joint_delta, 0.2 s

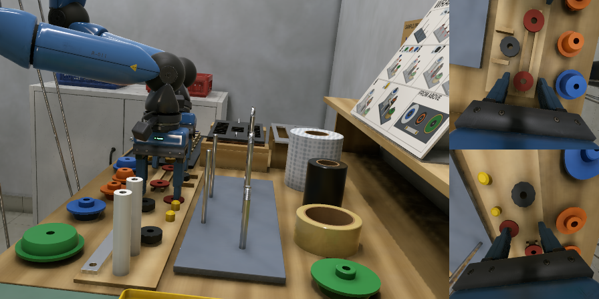R joints -23 -5 86 0 -81 -67, 371 -94 22, 1 0 -100, -100 0 -1, 58. L joints -11 -9 87 22 -75 95, 357 81 22, 0 -37 -93, -100 0 0, 58. Torso joints 832. Base. Camera 525 -860 303, -5 97 -24, 99 7 8

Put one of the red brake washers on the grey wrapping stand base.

R505505504501488494500 L500499501500499500500 B500500500
